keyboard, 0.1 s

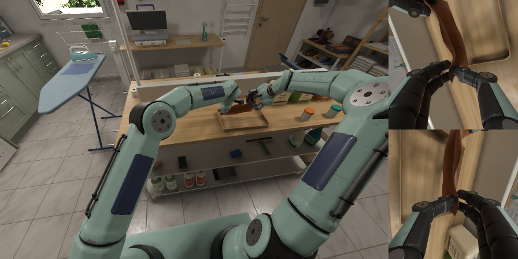R 347 543 742, -20 81 55, -23 -59 78, 0, tips 0 -5 176, 15 17 178, -15 16 177. L 185 543 717, 16 74 65, -15 67 -73, 0, tips 0 9 175, 15 -14 177, -15 -14 177. Camera 1585, 0 72 69, 100 0 0

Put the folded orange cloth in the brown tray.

R> d10 f3 w9 e1 L> d11 f3 w9 x1
